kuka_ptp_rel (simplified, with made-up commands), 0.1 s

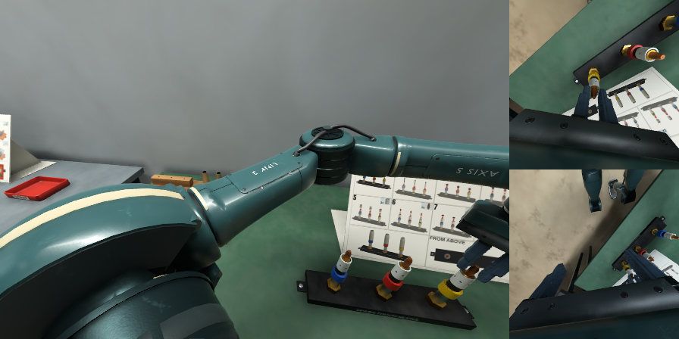R joints 114 48 -67 118 -53 115 -98, 300 -185 341, 0 0 -100, 0 100 0, 110. L joints 96 -2 -88 62 -87 95 -122, 511 -58 163, 2 1 -100, 10 99 1, 16. Torso joints 378. Base. Head 50 32. Camera 87 68 488, 55 65 -53, 77 -64 0

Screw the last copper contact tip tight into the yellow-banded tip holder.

L: PTP_REL {A1 0.13, A2 -0.16, A3 -0.37, A4 0.01, A5 -0.08, A6 -0.11, A7 12.07}
